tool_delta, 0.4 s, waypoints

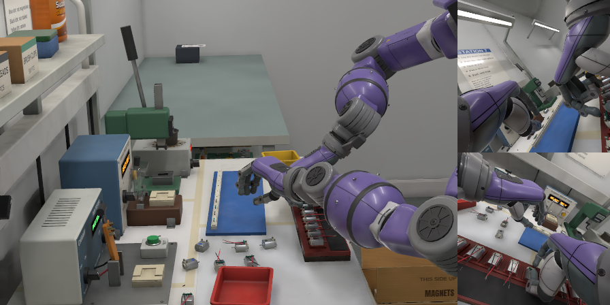R 146 536 1381, -5 99 -12, -99 -3 13, 2, tips 17 33 106, 19 57 108, 6 44 67, -10 41 60. L 41 487 1344, -45 73 51, 44 68 -59, 10, tips 15 -34 124, 21 -59 126, 4 -59 125, -12 -60 122. Base. Camera 570, -1 28 96, 100 3 0

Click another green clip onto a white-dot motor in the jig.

R502508495500500499499t500502500i500502500m500500505r500499505 L500500500500500500501t500500500i500500500m500500500 B500500500
